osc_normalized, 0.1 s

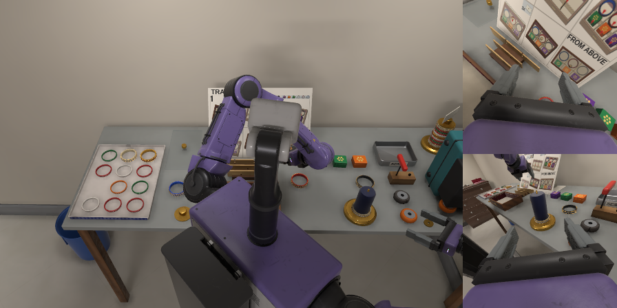R 583 -179 877, -8 98 -21, 100 8 0, 94. L 477 305 901, 12 77 -62, 99 -15 0, 82. Base. Camera -271 -295 1858, 44 55 -71, 76 -65 -2

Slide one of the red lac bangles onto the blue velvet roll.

[0.000, 0.000, 0.000, 0.000, 0.000, 0.000, -1.00, -0.103, 0.106, -0.013, 0.005, 0.002, 0.101, -0.75, 0.000, 0.000, 0.000]
